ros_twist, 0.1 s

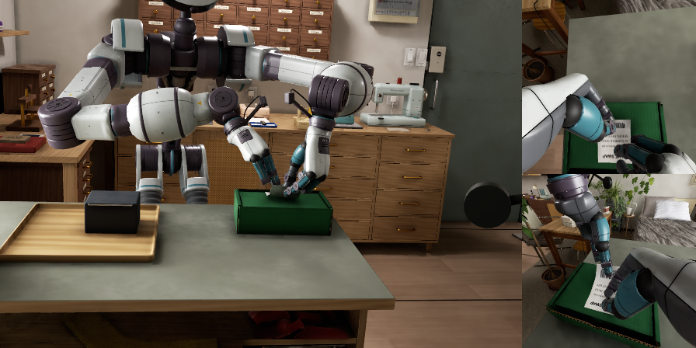R 764 146 963, 8 50 -86, 99 -16 0, 0, tips 21 46 153, 24 71 155, 9 54 93. L 838 161 971, -51 -34 -79, -80 -15 58, 0, tips 22 -51 153, 26 -65 155, 9 -56 79. Base. Camera 2190 -320 1361, -93 28 -24, 27 96 6

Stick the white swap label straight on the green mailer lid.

right_twist: {linear: {x: 0.003, y: 0.018, z: -0.041}, angular: {x: 0.00, y: 0.00, z: 0.00}}
right_gripper: {position: 0.000}
right_thumb: {thumb_x: 0.000, thumb_y: 0.000, thumb_z: 0.000}
right_index: {index_x: 0.000, index_y: 0.000, index_z: 0.000}
right_middle: {middle_x: 0.000, middle_y: 0.000, middle_z: 0.000}
left_twist: {linear: {x: 0.000, y: 0.000, z: 0.000}, angular: {x: 0.00, y: 0.00, z: 0.00}}
left_gripper: {position: 0.000}
left_thumb: {thumb_x: 0.000, thumb_y: 0.000, thumb_z: 0.000}
left_index: {index_x: 0.000, index_y: 0.000, index_z: 0.000}
left_middle: {middle_x: 0.000, middle_y: 0.000, middle_z: 0.000}
cmd_vel: {linear: {x: 0.000, y: 0.000}, angular: {z: 0.00}}
